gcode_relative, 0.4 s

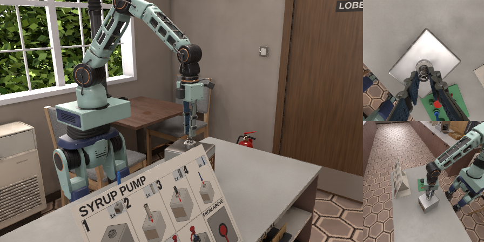R 539 75 217, 0 0 -100, 94 -34 0, 21. Camera 1215 -774 598, -62 73 -30, 77 64 -1

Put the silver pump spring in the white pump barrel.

G91 G1 X0.7 Y0.3 Z-16.8 A0.0 B0.0 C0.0 S15.7
